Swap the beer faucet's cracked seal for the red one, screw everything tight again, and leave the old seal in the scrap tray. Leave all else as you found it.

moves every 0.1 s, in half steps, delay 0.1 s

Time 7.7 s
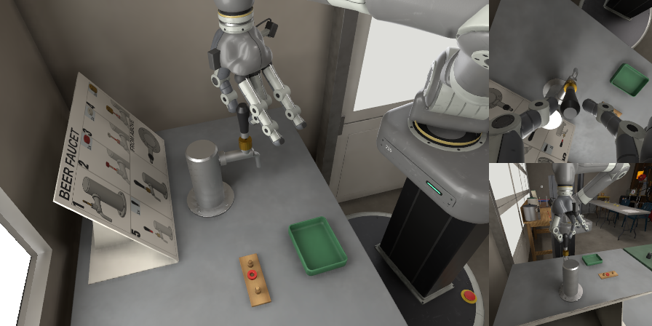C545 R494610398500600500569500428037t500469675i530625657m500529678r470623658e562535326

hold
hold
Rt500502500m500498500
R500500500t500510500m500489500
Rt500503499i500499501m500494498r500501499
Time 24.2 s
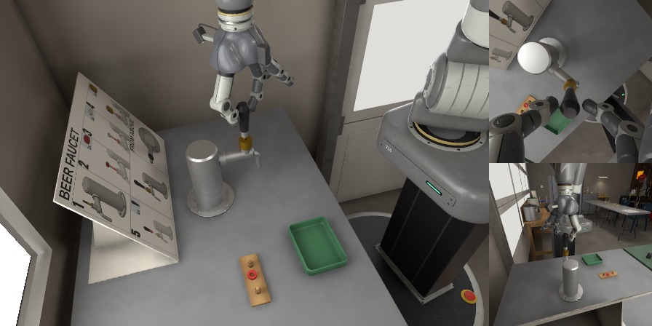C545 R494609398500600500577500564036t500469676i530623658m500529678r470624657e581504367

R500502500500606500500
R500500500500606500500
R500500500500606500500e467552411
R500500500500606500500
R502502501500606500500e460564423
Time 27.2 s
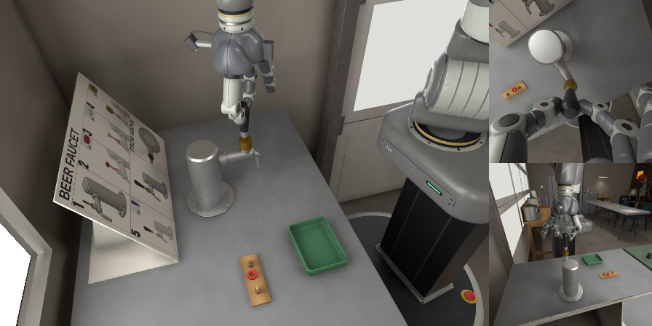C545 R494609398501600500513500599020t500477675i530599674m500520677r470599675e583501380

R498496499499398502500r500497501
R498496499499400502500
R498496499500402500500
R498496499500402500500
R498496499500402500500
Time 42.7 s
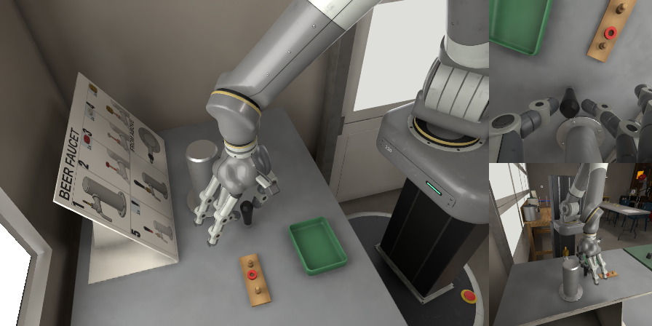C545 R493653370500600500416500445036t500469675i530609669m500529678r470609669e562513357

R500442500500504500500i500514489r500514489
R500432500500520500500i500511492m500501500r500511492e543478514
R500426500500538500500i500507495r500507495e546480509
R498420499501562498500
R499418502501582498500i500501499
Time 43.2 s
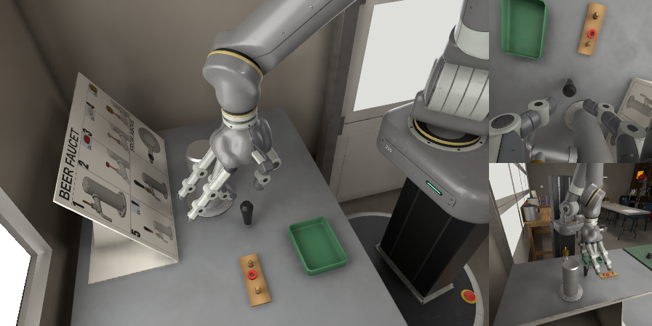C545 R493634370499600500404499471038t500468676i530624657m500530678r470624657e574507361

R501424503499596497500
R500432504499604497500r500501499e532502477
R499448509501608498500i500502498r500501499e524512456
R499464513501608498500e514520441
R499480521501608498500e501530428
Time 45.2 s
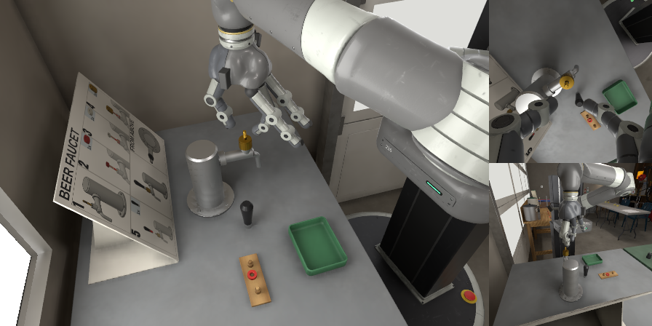C545 R494614394500600500582500443038t500468676i530623659m500530678r470623658e551560315

R501512522500582500500
R500524516500562500500
R501538510500538500500
R500546507500518500500
R499546502
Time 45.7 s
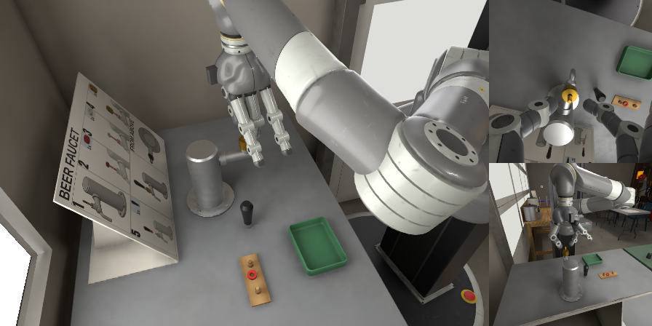C545 R494620398500600500543500410038t500468676i530623659m500530678r470623658e543574315

R500540500
R502530501
R500520500
hold
R500502500
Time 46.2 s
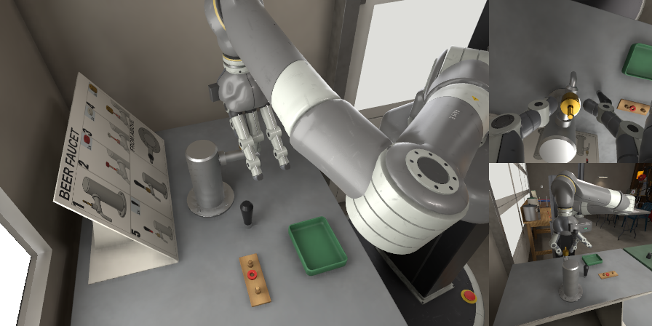C545 R494629398500600500543500410038t500468676i530623659m500530678r470623658e542582315

hold
hold
Rt500504500i500502498m500495500
hold
R501500498t500504500m500495500
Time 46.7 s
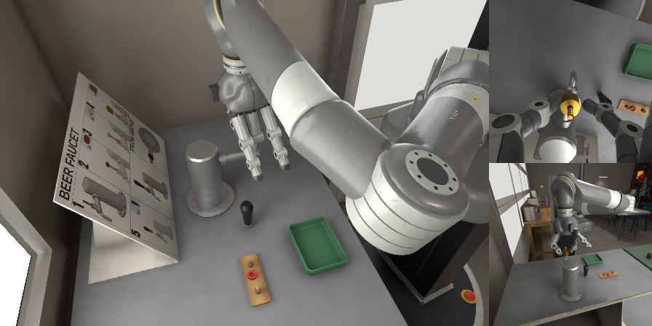C545 R494629398500600500543500410033t500471675i530622659m500527678r470623658e542582314

Rt500504500m500495500
R500500500500498500500t500504500m500495500
Rt500499500m500495500
R500500500500494500500t500505499m500491497r500501499
R500500500500490500500t500518493i500499500m500472487r500498502
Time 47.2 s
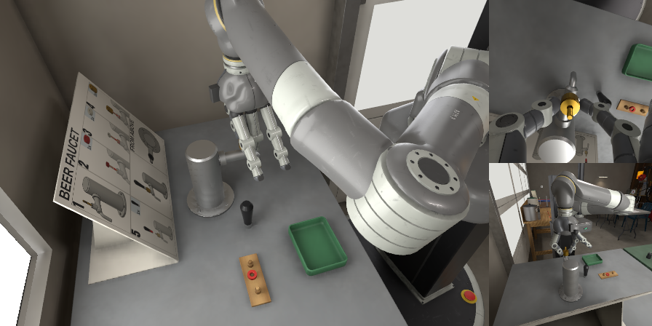C545 R494629398500600500544500410026t500473676i530622660m500523679r470623658e542582314

R500500500500482500500t500531486i500496503m500456474r500494505
R500498500500474500500t500534483i500493506m500452470r500491507
R500498500500464500500t500533484i500494504m500452470r500491507
R500496500500450500500i500496503m500452471r500494504
R500496500500426500500i500496503r500498502
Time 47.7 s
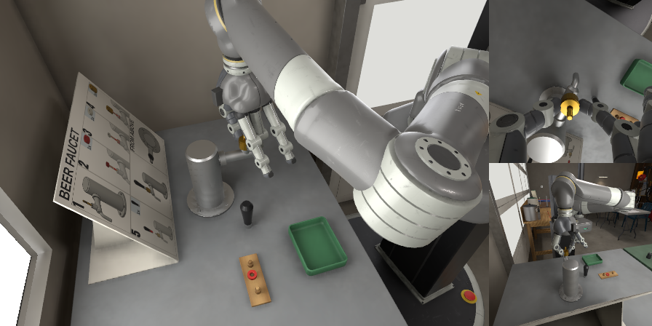C545 R494629398500600500570499428022t500475675i530612668m500520677r470609670e544575314

R500496500500404500500i500494504r500499500
R500496500502394501500i500497502r500501499
R500496500502392501500r500498501
R500496500500394500500i500499500r500494503
R500496500500394500500
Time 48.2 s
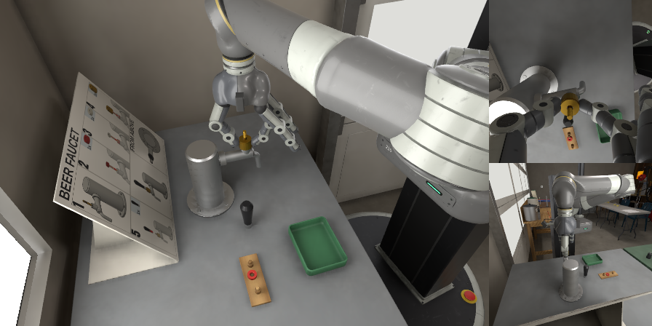C545 R494629398501600500598499517021t500476675i530607671m500520677r470606671e551554318

R500494500501392503500i500497501r500495503
R500494500501392503500i500495503r500495502
R500496500500394500500i500494503
R500494500500394500500i500494503r500497501e530426551
R500494500500392500500r500496501
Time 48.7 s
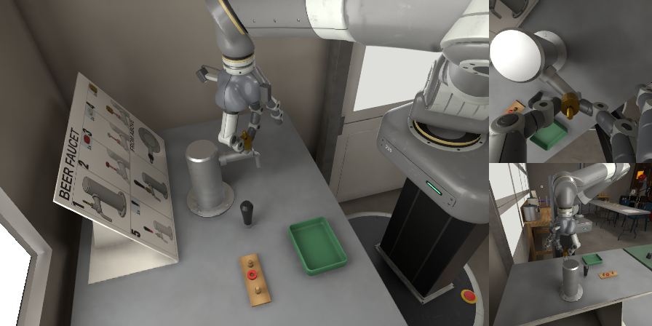C545 R494629398501600500536500593021t500476675i530600674m500521677r470598675e560532330

R500494500499394502500i500496502
R500494500499394502500
R500494500500392500500
R500494500500394500500
R500494500499402502500e523456570
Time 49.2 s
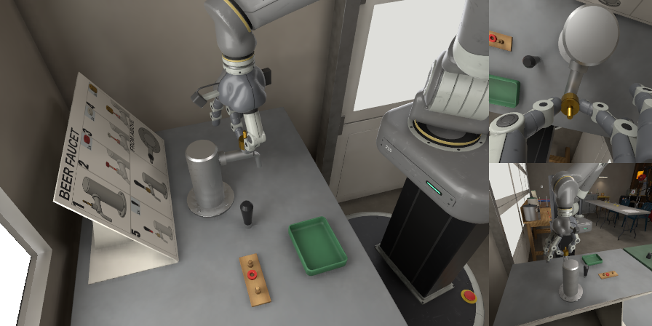C545 R494629398500600500438500579021t500476675i530596676m500521677r470594676e568514350

R500494500499440502500
R500494500500480500500
hold
hold
Rt500517494m500473489
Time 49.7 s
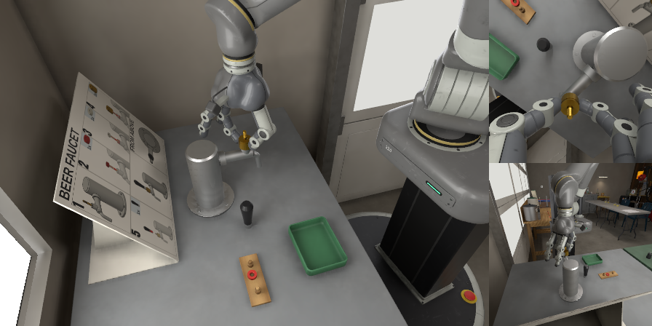C545 R494629398500600500419500559021t500476675i530596676m500520677r470594676e569511355

Rt500501500m500499500
Rt500499500m500501500
Rt500498499m500502499
R500498500500502500500t500497499m500503499
R501500498500508500500t500497500i500502499m500504500r500502499
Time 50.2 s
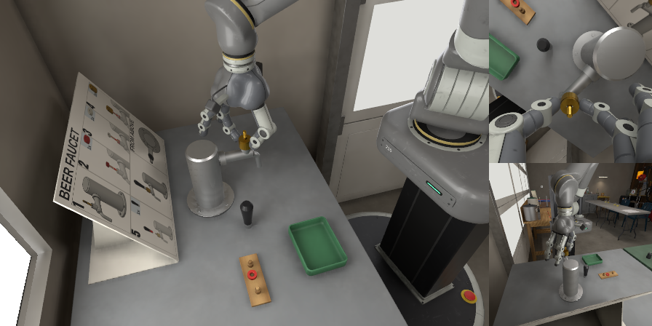C545 R494628398499600500420499560028t500472675i530596676m500524677r470594676e569511355

R501500498500528500500t500497500i500504498m500504500r500504498
R500500500500550500500i500512494m500503500r500512494
R500502500498576499500i500517490m500503500r500515492
R502502501498594499500t500499501i500515490r500520488
R502500501500600500500i500512491r500514491
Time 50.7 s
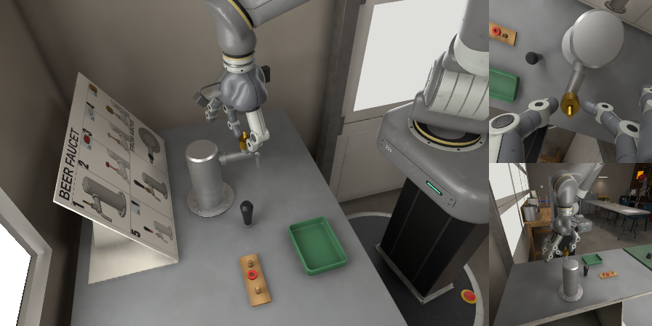C545 R494628398500600500464500593036t500469675i530612667m500529678r470610667e566518344

R500500500500600500500i500511491r500511492
R500502500500602500500i500509493r500508494e469572430
R500502500500602500500i500506495r500506495
R500500500500600500500
R502500501500600500500
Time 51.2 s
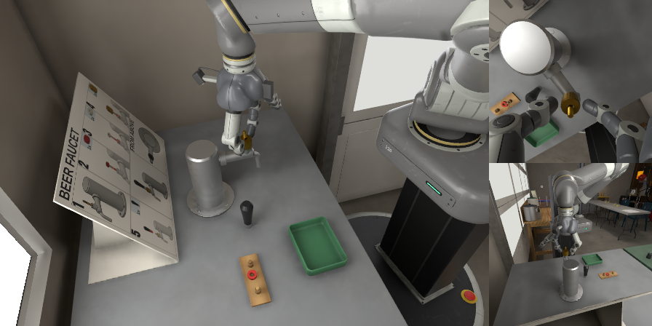C545 R494628398500600501558500582037t500469676i530623658m500529678r470623658e559537326

R500502500498600499500i500502498r500501499
R500502500498600499500
R500500500500600500500
R500500500500600500500
R500502500500600500500
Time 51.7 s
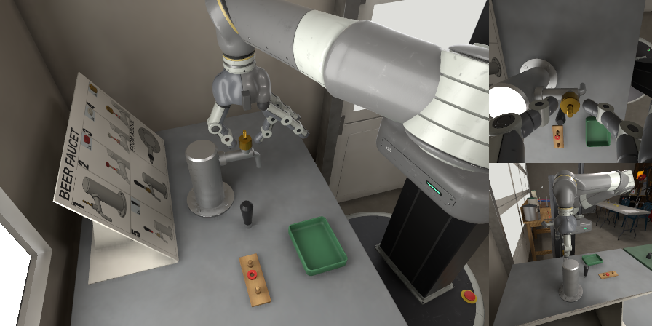C545 R494628397500600501600500498037t500469676i530622659m500529678r470624657e551558316

R499502502500600500500
R500502500498600499500
R500500500498600499500
R499500502500600500500
R500502500500594500500
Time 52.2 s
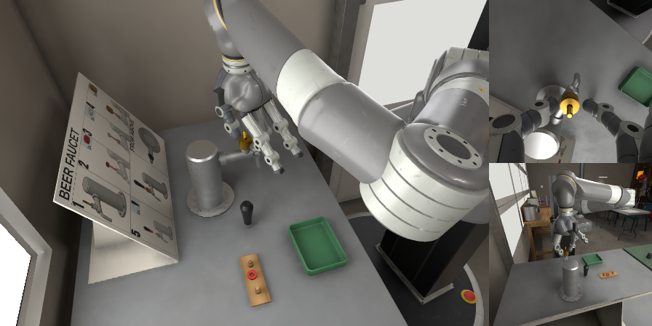C545 R494628398500600501555500416037t500469676i530622659m500529678r470624657e543579314

R502502501498558499500
hold
hold
hold
Rt500504500m500497500
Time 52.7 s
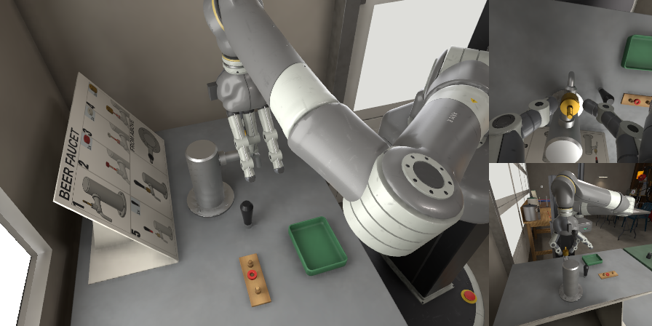C545 R494628398501600500532500405037t500469676i530622659m500529678r470624657e541584315

Rt500510500m500490500
Rt500508498i500501499m500488497r500498502
R500500500499498502500t500502500i500503497m500499500r500501500
R500500500499496502500t500507498i500502498m500491498r500499501
R500498500500492500500t500520493i500499500m500472489r500495505
